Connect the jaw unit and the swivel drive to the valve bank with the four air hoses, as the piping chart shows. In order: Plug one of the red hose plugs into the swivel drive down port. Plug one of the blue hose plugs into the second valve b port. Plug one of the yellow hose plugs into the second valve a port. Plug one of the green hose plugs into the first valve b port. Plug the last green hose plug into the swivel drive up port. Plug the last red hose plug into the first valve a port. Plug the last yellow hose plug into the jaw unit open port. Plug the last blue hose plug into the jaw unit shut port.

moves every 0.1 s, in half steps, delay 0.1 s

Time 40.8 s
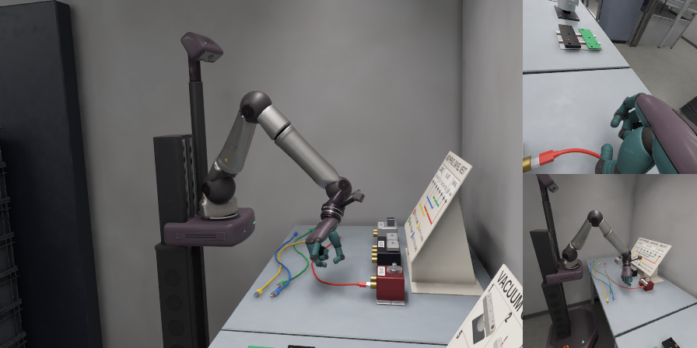C508 R538608571517595473414501449015t517526606i517568607m506543574r490540566l478540558e493497622

R444508528501568502500l501500501
R445508525501568502500
R443508526502568499500
R442510527502568499500
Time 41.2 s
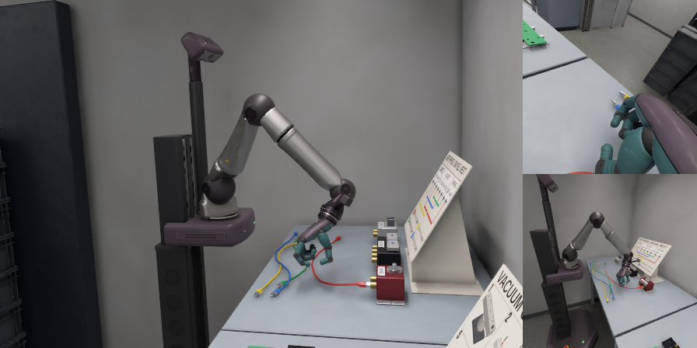C508 R528610576504595469401500488015t517526606i517568607m506543574r490540566l479540559e495499620

R440510527500568500500
R437516526501568502500
R434520523503566501500
R438526517503558501500
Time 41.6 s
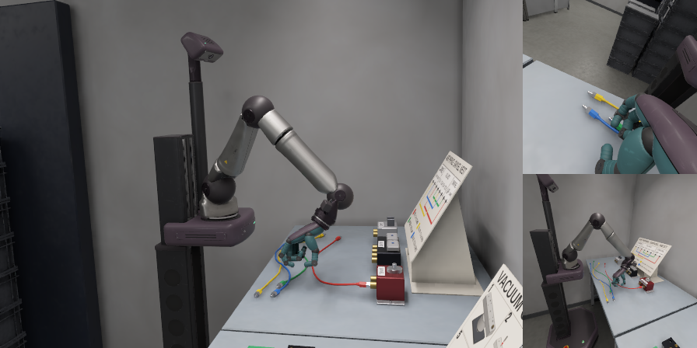C508 R517612580491595470404500529015t517526606i517568607m506543574r490540566l479540559e494501618

R448532510502548499500
R465534502500530500500
R478532493500516500500
R489520493500506500500
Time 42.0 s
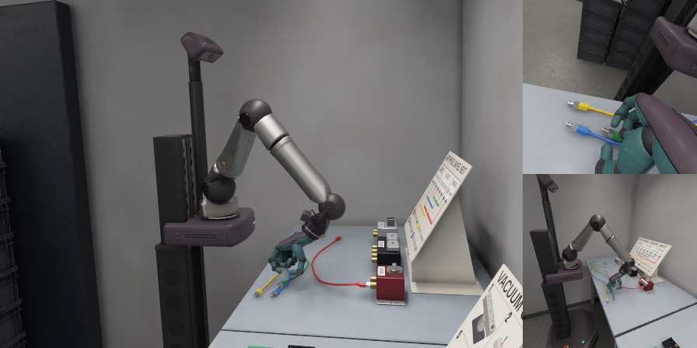C508 R508618582484595474415500553015t517526606i517568607m506543574r490540566l479540559e493503613

hold
hold
hold
R488508491500496500500
R479516482500492500500
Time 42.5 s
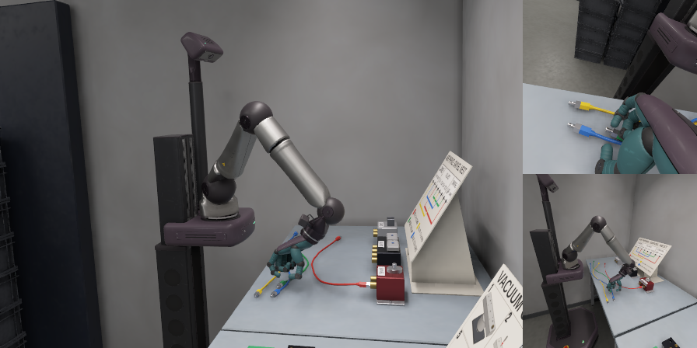C508 R508620581483595475416500555015t517526606i517568607m506543574r490540566l479540559e493505611

R469524473500490500500
R469528473500488500500
R475532477
R484532484500494500500
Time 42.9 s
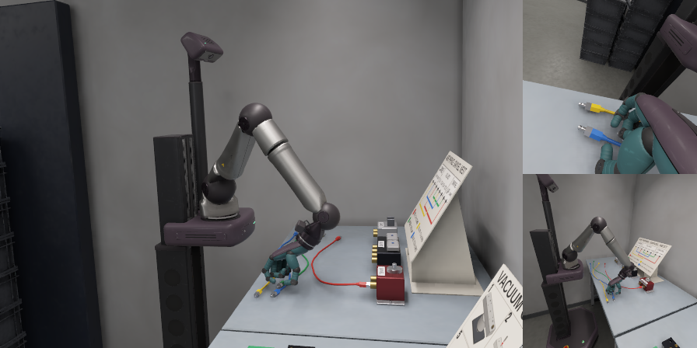C508 R504623577484595474414500550015t517526606i517568607m506543574r490540566l479540559e492506609

R490526491
R494518496
R496510499
hold
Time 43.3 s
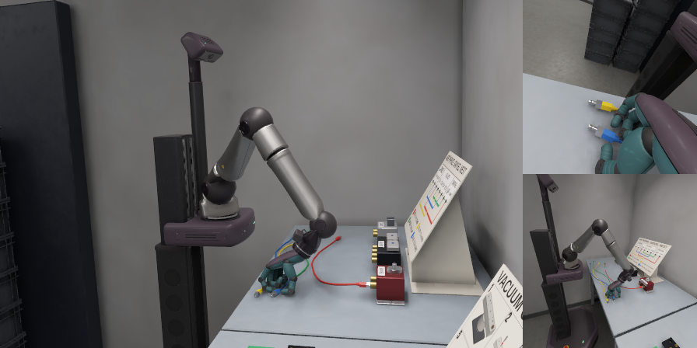C508 R501628575485595474412500548015t517526606i517568607m506543574r490540566l479540559e493509607

R498504501t500500501
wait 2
Rt500504501i500496501
hold
Rt500504501i500496501
Ri501495500
